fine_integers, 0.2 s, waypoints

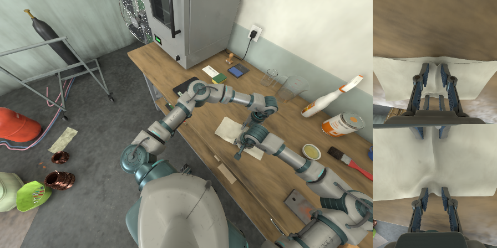R 438 -34 918, 15 2 -99, 15 -99 0, 29. L 551 -15 918, -6 -1 -100, 14 -99 0, 27. Base. Camera 81 41 1589, 34 31 -89, 66 -75 0
43761,-3366,91786,-31130,-2288,-2425,2918,55094,-1514,91779,31240,2153,-1025,2657,0,0,0

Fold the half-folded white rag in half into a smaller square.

43833,-3311,91341,-31078,-2280,-2352,2029,55249,-1481,91329,31258,2155,-1233,1945,-7,-1,-1
